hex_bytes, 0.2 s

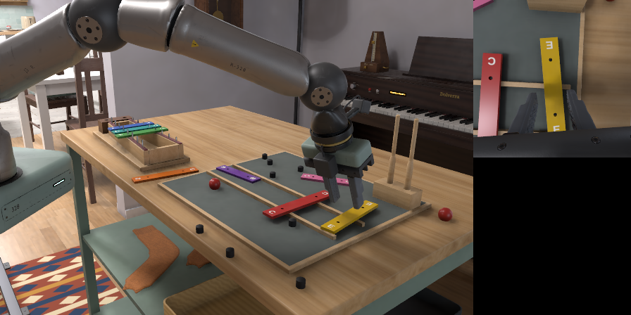R 198 324 719, 29 94 19, 70 -7 -71, 38. Base. Camera 1186, 0 32 95, 100 0 0

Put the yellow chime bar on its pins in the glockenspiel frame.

7F88088937DE7FC7F2A71800800800
